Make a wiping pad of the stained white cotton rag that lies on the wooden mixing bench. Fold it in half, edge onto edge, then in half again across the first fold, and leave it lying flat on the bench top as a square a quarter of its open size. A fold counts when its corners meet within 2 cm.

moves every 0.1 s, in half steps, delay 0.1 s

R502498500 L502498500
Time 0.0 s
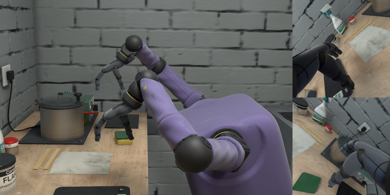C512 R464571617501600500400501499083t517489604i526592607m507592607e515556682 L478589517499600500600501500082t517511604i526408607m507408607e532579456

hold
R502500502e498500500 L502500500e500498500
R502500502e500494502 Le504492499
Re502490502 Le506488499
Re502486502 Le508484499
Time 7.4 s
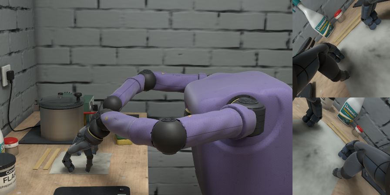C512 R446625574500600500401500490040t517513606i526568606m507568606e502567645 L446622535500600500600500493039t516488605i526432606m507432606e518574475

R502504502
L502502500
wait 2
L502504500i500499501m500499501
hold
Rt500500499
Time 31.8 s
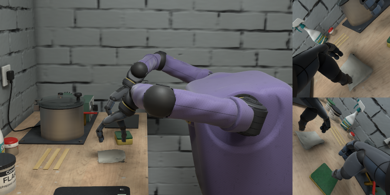C512 R474598607500600499410500457050t516508606i526573607m507573607e519551690 L472605560499600500600501490066t517501606i526419607m507419607e515554484

L515456403500530498500
L515456403500530500500e575504408
L517458405500528500500e575506420
L514464419500524500500e563512440
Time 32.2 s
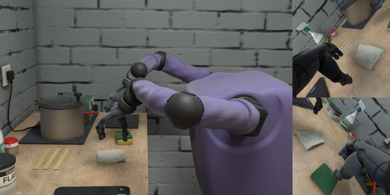C512 R474598607500600500410500457050t516508606i526573607m507573607e519551690 L475596539500600500595500469066t517501606i526419607m507419607e531555463

L511472437500520500500e546514459
L508480457498514500500e532506477
L505486472498508500500
L502490486
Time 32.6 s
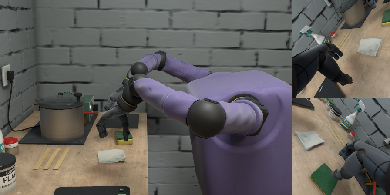C512 R474598607500600500410500457050t516508606i526573607m507573607e519550690 L477592529499600500591500459066t517501606i526419607m507419607e539557457

hold
L502498500500500500500
hold
R502498498500498500500
R499504492500492500500
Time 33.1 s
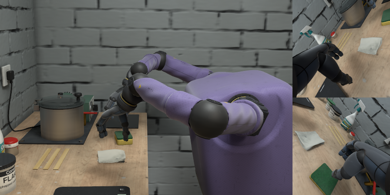C512 R474598607500600500410500457050t516508606i526573607m507573607e519550690 L477591528500600500591500458066t517501606i526419607m507419607e540557456

R495510481500484500500
R493516468500474500500
R491522460500468500500
R490524456500466502500
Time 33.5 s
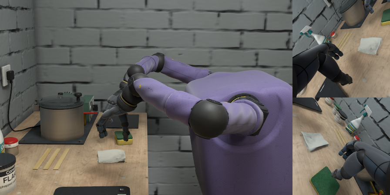C512 R472601602500600500417500444050t516508606i526573607m507573607e517552688 L477591528500600500591500458066t517501606i526419607m507419607e540557456

R490524456500464502500
R489524457500464500500
R489524457500464500500
R489524457500466500500
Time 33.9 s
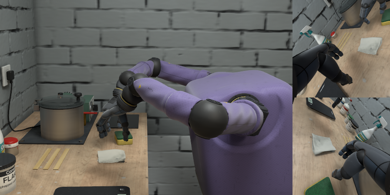C512 R469607592500600500434500425050t516508606i526573607m507573607e512558682 L477591528500600500591500458066t517501606i526419607m507419607e540557456

R489524457500466500500
R489524457498464500500
R489526457498466502500
R492530466500474502500e485528461
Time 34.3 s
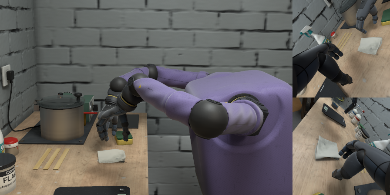C512 R466613583501600500456500410050t516508606i526573607m507573607e507564673 L477591528500600500591500458066t517501606i526419607m507419607e540557456

R496534477500484500500e489524470
R499534492500492500500
R502528498
R503518505
